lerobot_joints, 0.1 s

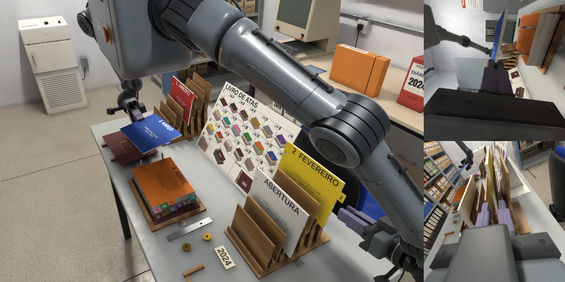R joints 47 63 -112 42 -15 107 26, 310 -499 199, -3 99 -14, 98 0 -21, 17. L joints -29 63 -42 91 -53 64 49, 26 230 168, -3 -100 5, 13 -6 -99, 5. Torso joints 595. Base. Camera -231 -797 773, 40 72 -57, 88 -48 0
{"right_j1.pos": 47.0, "right_j2.pos": 63.4, "right_j3.pos": -111.7, "right_j4.pos": 42.1, "right_j5.pos": -15.2, "right_j6.pos": 107.1, "right_j7.pos": 25.8, "right_grip.pos": 18, "left_j1.pos": -29.3, "left_j2.pos": 62.7, "left_j3.pos": -41.8, "left_j4.pos": 91.2, "left_j5.pos": -53.2, "left_j6.pos": 63.8, "left_j7.pos": 49.0, "left_grip.pos": 5, "t1.pos": 594.6, "forward.pos": 0.0, "left.pos": 0.0, "turn_left.pos": 0.0}

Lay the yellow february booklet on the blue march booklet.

{"right_j1.pos": 47.0, "right_j2.pos": 63.3, "right_j3.pos": -111.7, "right_j4.pos": 42.1, "right_j5.pos": -15.2, "right_j6.pos": 107.1, "right_j7.pos": 25.8, "right_grip.pos": 18, "left_j1.pos": -29.4, "left_j2.pos": 56.8, "left_j3.pos": -40.2, "left_j4.pos": 94.7, "left_j5.pos": -52.5, "left_j6.pos": 53.1, "left_j7.pos": 56.6, "left_grip.pos": 0, "t1.pos": 594.6, "forward.pos": 0.1, "left.pos": 0.2, "turn_left.pos": 0.0}
